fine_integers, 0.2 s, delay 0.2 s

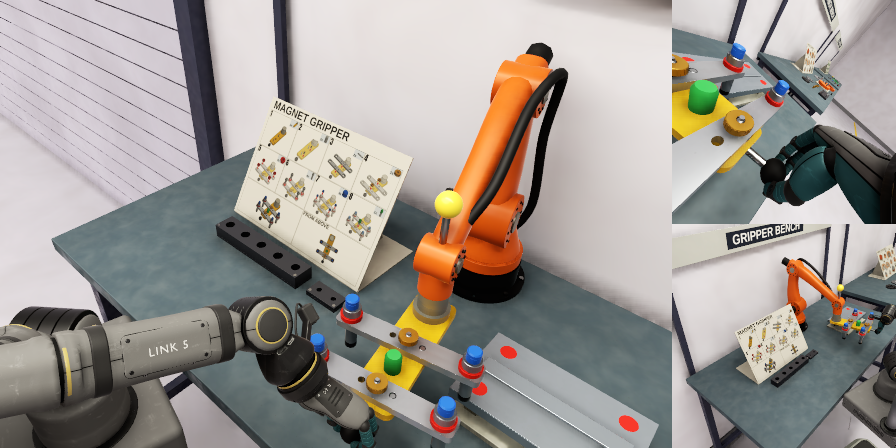R 350 -282 139, 14 6 -99, 41 -91 0, 21, tips 12 20 105, 18 56 106, 2 51 106. Base. Camera 105 -602 782, 45 67 -60, 83 -55 1
35047,-28208,13916,-30319,-6503,-2417,2104,1200,1971,10501,1796,5613,10578,247,5058,10602,0,0,0

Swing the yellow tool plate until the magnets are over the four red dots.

35286,-28001,13623,-30287,-6614,-2420,1046,1279,2777,10274,1717,5168,10427,381,4469,10387,13,15,1
